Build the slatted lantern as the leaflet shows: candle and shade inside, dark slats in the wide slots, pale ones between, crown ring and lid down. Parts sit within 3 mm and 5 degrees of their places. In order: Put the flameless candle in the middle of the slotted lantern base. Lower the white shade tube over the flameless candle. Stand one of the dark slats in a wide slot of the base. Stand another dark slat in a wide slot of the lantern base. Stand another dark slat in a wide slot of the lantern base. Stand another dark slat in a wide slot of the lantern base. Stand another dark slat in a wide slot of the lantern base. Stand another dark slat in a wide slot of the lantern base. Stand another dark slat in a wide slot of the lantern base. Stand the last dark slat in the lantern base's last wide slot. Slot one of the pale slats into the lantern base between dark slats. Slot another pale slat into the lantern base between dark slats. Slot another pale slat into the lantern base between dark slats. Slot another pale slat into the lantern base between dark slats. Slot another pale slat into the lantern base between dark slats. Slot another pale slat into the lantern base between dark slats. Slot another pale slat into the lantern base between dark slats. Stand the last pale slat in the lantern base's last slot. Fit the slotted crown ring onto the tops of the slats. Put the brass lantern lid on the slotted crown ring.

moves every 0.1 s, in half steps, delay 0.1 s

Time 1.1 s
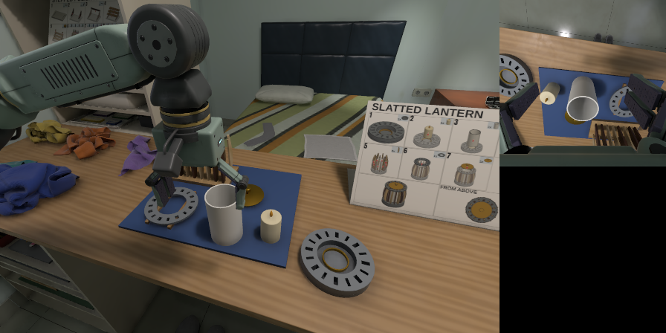C534 R478565324500600500401500517120e391529331

hold
R500494500
R500480500e500482500
R500464500e500464500
R500458500e500456500
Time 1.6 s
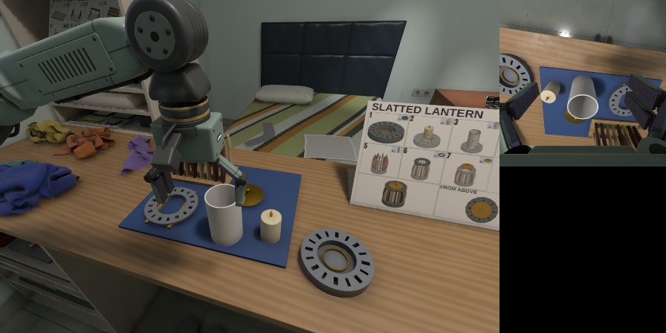C534 R478562324500600500401500517120e391527331

R500462500e498460501
R500476500e498474501
hold
hold
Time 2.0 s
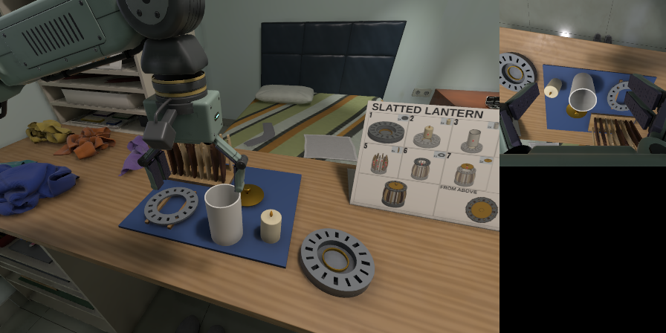C534 R478555324500600500401500517120e391519331

hold
hold
hold
B508500500
B521500500
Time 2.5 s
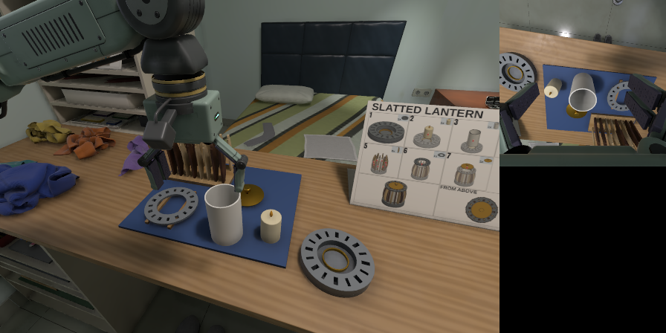C534 R478555324500600500401500517120e391519331

B530500500
B528500499
B516500499
hold
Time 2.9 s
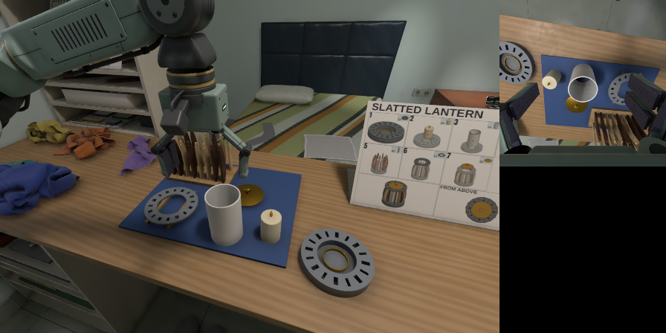C534 R480556335500600500401500517120e393519341

hold
hold
hold
hold
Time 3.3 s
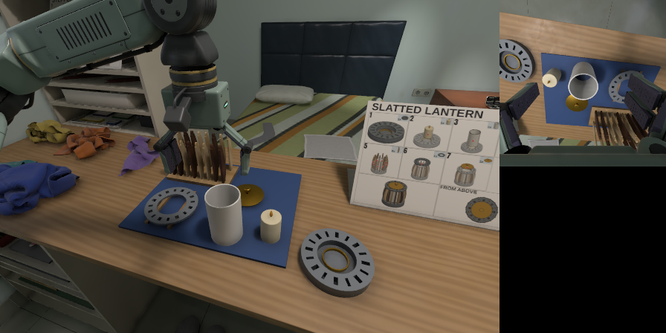C534 R480555335500600500401500517120e393519342

hold
R515514505500488500460
R531530512500472500460
R547544518500440500460
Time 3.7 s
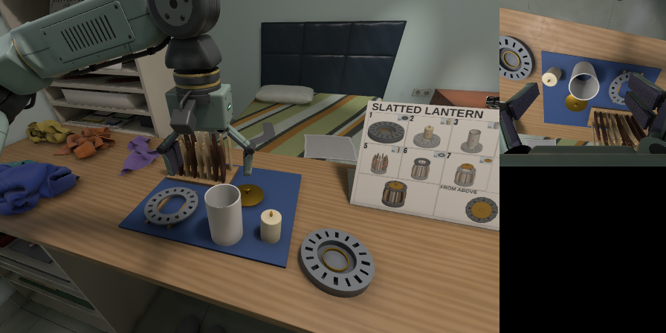C534 R482557336500600500401500511119e394519342

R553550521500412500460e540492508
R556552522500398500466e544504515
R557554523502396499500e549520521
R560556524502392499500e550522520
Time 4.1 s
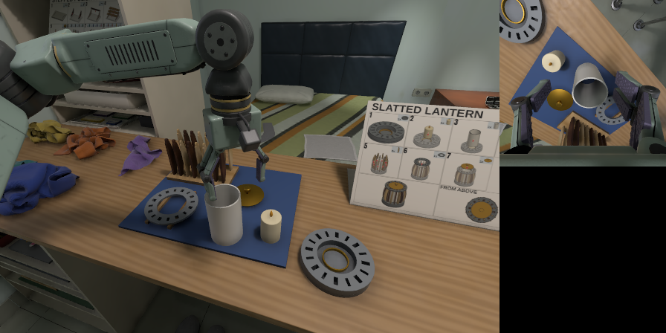C534 R493568340499600499413499451088e402518344

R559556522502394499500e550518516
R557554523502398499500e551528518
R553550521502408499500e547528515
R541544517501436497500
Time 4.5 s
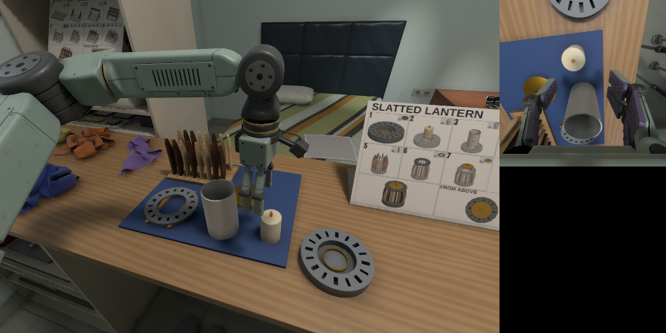C534 R506581345499600500478500403076e416524349

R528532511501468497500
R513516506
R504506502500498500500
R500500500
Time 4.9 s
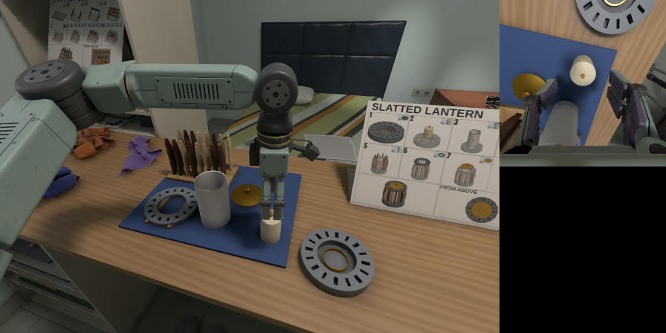C534 R510585347500600500492500400076e419526350

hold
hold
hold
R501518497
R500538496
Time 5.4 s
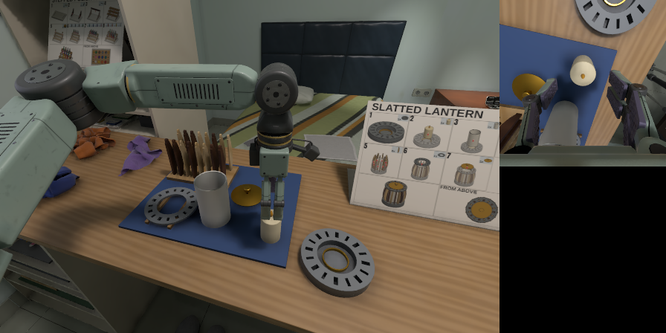C534 R510585347500600500492500400076e420526350

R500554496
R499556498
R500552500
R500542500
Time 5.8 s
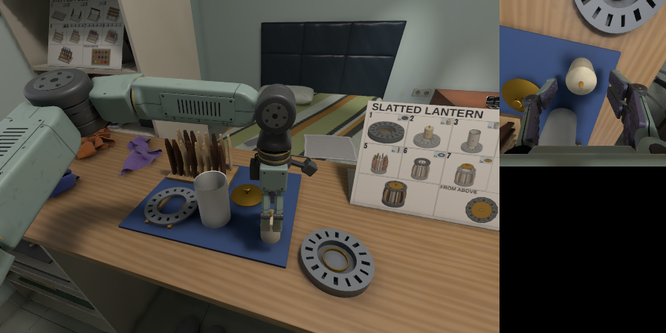C534 R510595346500600500492500400076e420530351

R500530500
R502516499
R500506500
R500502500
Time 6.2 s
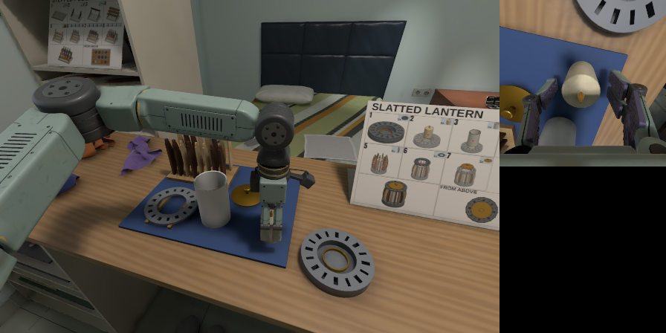C534 R510602346500600500492500400076e420533352

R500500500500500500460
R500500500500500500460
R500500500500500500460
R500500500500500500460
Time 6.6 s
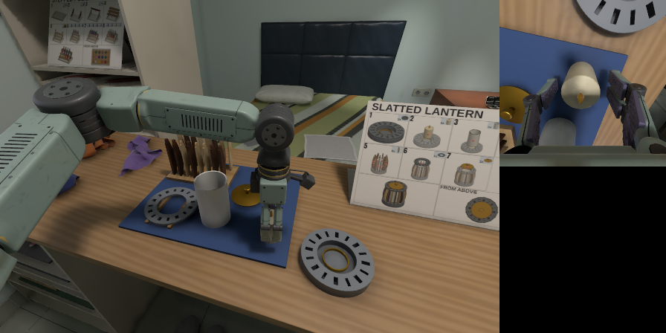C534 R510602346500600500492500400072e420533352

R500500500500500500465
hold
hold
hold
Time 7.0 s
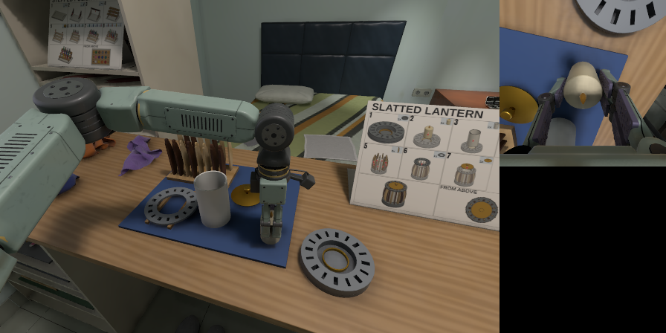C534 R510602346500600500492500400049e420533352

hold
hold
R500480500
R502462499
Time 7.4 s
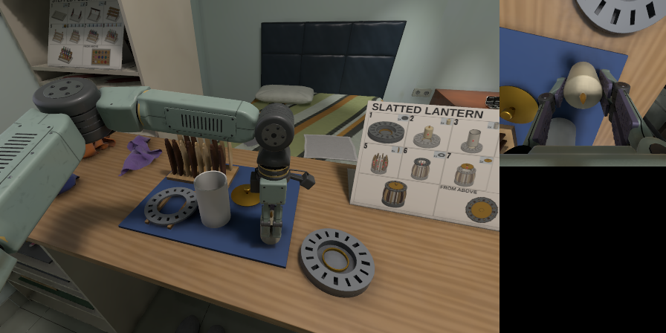C534 R510602346500600500492500400048e420533352

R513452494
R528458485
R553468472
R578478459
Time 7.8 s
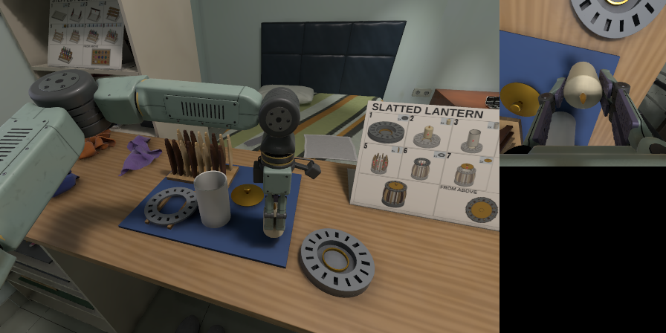C534 R514593344500600500492500400048e426529350

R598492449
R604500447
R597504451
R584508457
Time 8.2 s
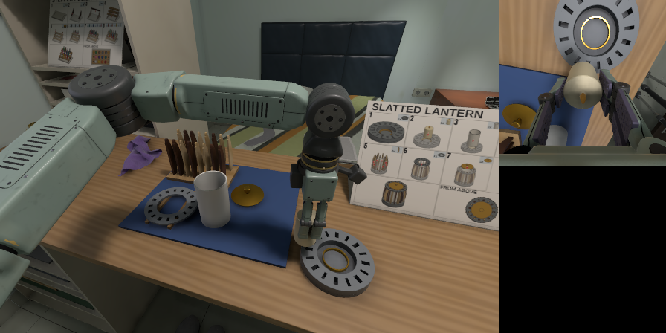C534 R531591335499600499492499400048e442528348

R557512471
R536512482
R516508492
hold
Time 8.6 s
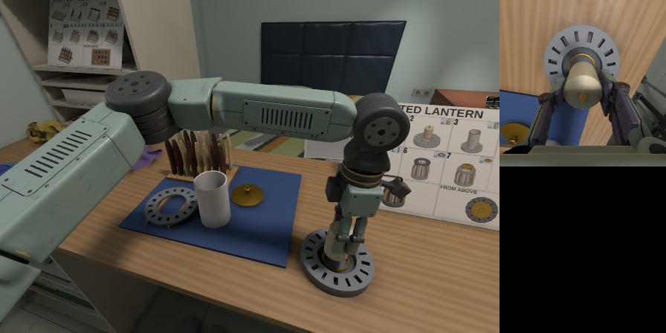C534 R545593328499600500492500400048e456530344

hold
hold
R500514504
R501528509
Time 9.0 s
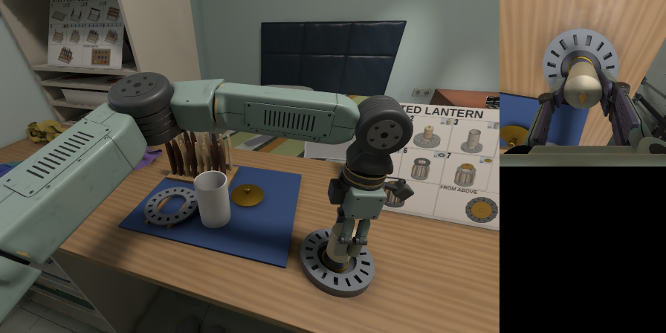C534 R545593328500600500492500400048e456530344

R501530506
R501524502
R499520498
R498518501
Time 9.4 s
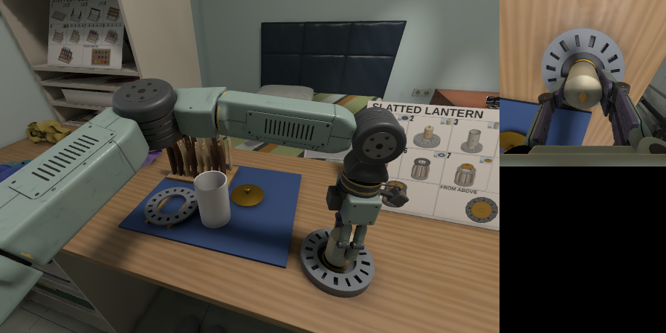C534 R546599329500600500492500400048e457533345

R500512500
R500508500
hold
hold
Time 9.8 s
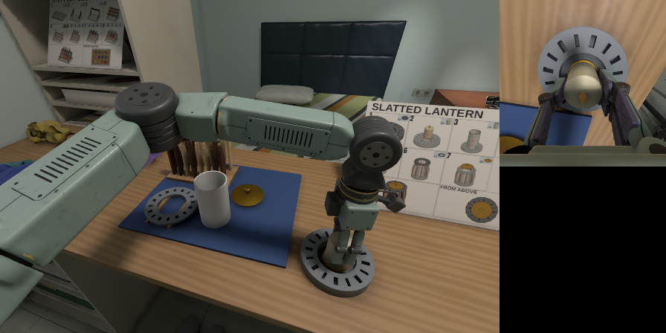C534 R546602329500600500492500400048e457534345

R500502500500500500516
hold
hold
hold
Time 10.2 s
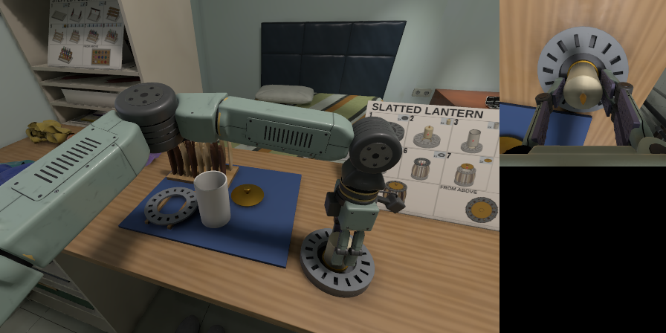C534 R546602329500600500492500400057e457535345

hold
hold
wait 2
R500474500
R498450501500500500540
